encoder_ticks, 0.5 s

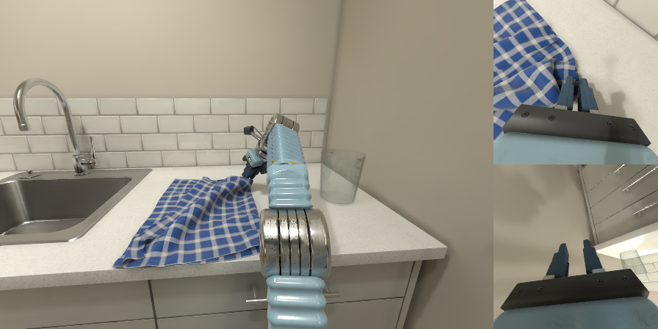R joints -36 10 35 83 -23 69 16, 306 139 990, 37 53 -76, -82 58 0, 30. L joints 34 0 -44 53 -30 75 -140, 48 771 959, -33 56 -76, 86 50 0, 14. Torso joints 253. Camera -20 95 1203, 9 95 -29, 100 -9 0
1633,2161,2451,2992,1785,2834,2230,30,2431,2053,1546,2653,1702,2903,457,14,253

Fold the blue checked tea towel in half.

1633,2161,2451,2991,1785,2834,2230,30,2438,2061,1541,2637,1720,2912,445,40,253
